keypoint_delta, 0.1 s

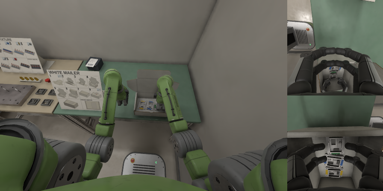R 119 691 380, 0 100 1, -6 1 -100, 45, tips 18 -30 130, 18 30 130, -18 30 130, -18 -29 130. L -129 614 373, 6 99 13, 1 -13 99, 0, tips 18 6 130, 18 -5 130, -18 -5 130, -18 6 130. Base. Head 4 56. Camera 1593, 0 83 56, 100 0 0

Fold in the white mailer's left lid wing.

R500464493501499507500501498t500499500i500501500m500501500r500498500 L500500500t500492495i500512493m500512493r500488493 B500500500 E500500
